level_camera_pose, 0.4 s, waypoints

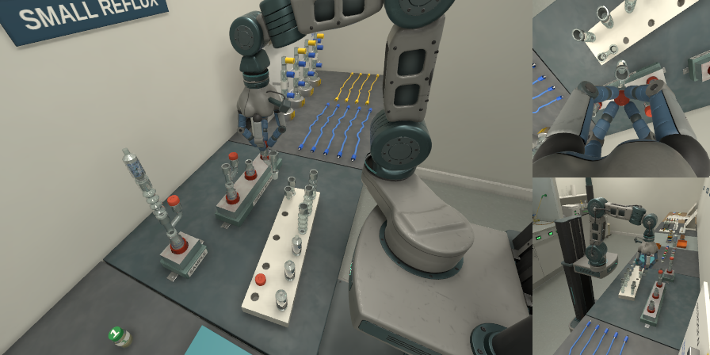R -35 358 561, 1 100 2, -99 1 10, 21, tips 0 -19 157, 20 0 157, 0 21 158, -19 0 157. Base. Camera 604, -5 66 75, 100 7 0
R491589390501600502401501510021t500500500i500500500m500500500r500500500 B500500500

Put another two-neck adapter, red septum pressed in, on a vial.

R487589407501600501436500577005t500516492i479500489m500476487r522500488
